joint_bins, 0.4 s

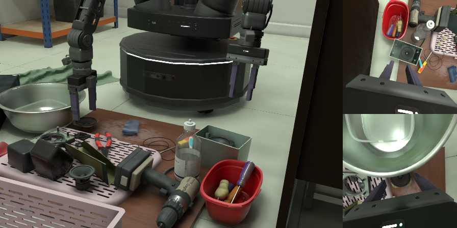R joints -18 77 -32 82 25 28 75, 546 -168 82, 0 0 -100, -100 -2 0, 91. L joints 12 36 -17 105 -6 21 -26, 518 378 234, 21 -2 -98, -7 -100 0, 40. Torso joints 12. Camera 1575 596 615, -85 -35 -39, -40 92 3

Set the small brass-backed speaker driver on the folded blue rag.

134 143 130 115 131 124 131 211 128 128 128 128 128 128 128 93 128
